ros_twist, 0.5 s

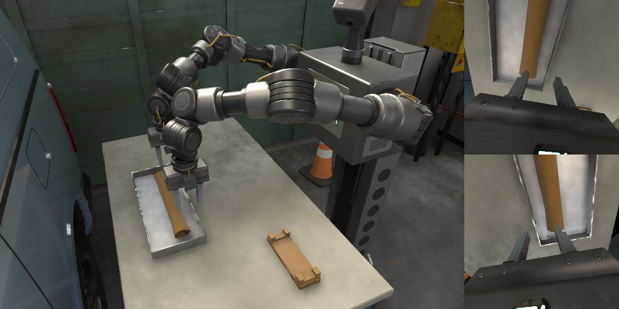R 641 -109 95, 0 0 -100, 100 0 0, 50. L 642 118 95, 1 0 -100, -100 0 -1, 50. Base. Camera 785 787 690, -32 -77 -55, -92 39 -1

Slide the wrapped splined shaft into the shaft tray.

right_twist: {linear: {x: -0.115, y: -0.077, z: 0.054}, angular: {x: 0.01, y: 0.00, z: -0.02}}
right_gripper: {position: 0.050}
left_twist: {linear: {x: -0.113, y: 0.080, z: 0.053}, angular: {x: 0.00, y: -0.01, z: -0.02}}
left_gripper: {position: 0.050}
cmd_vel: {linear: {x: 0.000, y: 0.000}, angular: {z: 0.000}}
